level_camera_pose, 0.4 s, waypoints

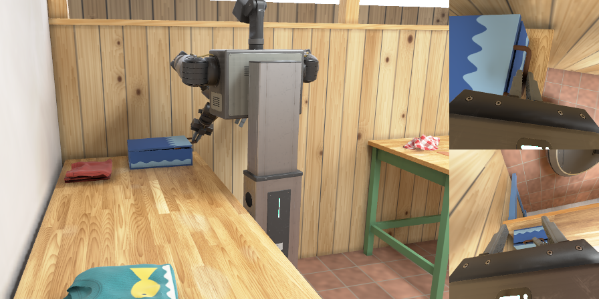R 80 404 2246, -41 91 -7, 25 4 -97, 70. L -157 481 2174, -42 81 41, 91 35 24, 10. Base. Camera 590, 0 24 97, 100 0 0
R520601811459591493525504403070 L461620793458581541591535524010 B500500500

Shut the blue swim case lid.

R520601811459591493525504403069 L462623794459581541591534524005
